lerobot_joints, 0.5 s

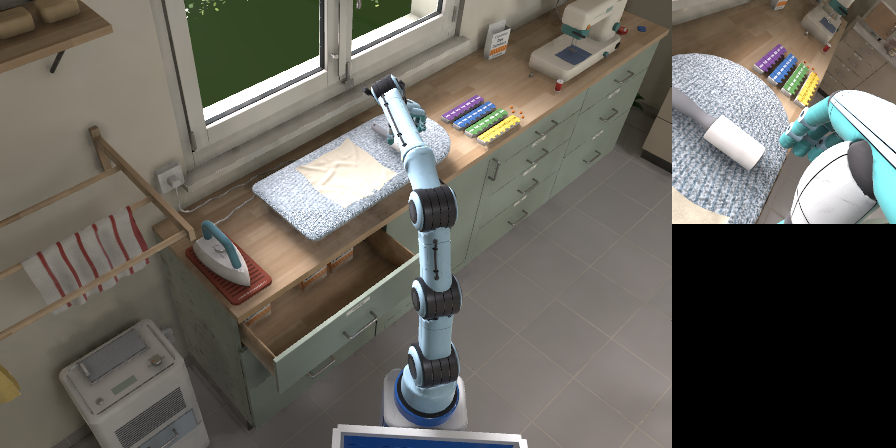R joints -16 15 2 70 -31 74 60, 934 106 448, -1 0 -100, 77 -64 -1, 90, tips 18 2 148, 25 109 149, 5 110 149, -15 111 145, -32 108 129. Camera -707 245 1715, 69 3 -72, 6 -100 1
{"j1.pos": -16.3, "j2.pos": 15.2, "j3.pos": 1.5, "j4.pos": 69.8, "j5.pos": -31.2, "j6.pos": 73.6, "j7.pos": 59.8, "grip.pos": 79, "thumb_x.pos": 17.8, "thumb_y.pos": 1.8, "thumb_z.pos": 148.3, "index_x.pos": 25.0, "index_y.pos": 109.3, "index_z.pos": 149.3, "middle_x.pos": 4.8, "middle_y.pos": 109.6, "middle_z.pos": 149.1, "ring_x.pos": -14.8, "ring_y.pos": 110.5, "ring_z.pos": 144.7, "little_x.pos": -32.3, "little_y.pos": 108.1, "little_z.pos": 129.2}

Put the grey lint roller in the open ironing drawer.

{"j1.pos": -13.9, "j2.pos": 29.6, "j3.pos": 1.7, "j4.pos": 57.7, "j5.pos": -32.6, "j6.pos": 72.8, "j7.pos": 63.2, "grip.pos": 79, "thumb_x.pos": 17.4, "thumb_y.pos": 1.3, "thumb_z.pos": 148.3, "index_x.pos": 24.9, "index_y.pos": 109.5, "index_z.pos": 149.3, "middle_x.pos": 4.9, "middle_y.pos": 109.8, "middle_z.pos": 149.1, "ring_x.pos": -14.8, "ring_y.pos": 110.3, "ring_z.pos": 144.7, "little_x.pos": -33.3, "little_y.pos": 112.2, "little_z.pos": 127.4}
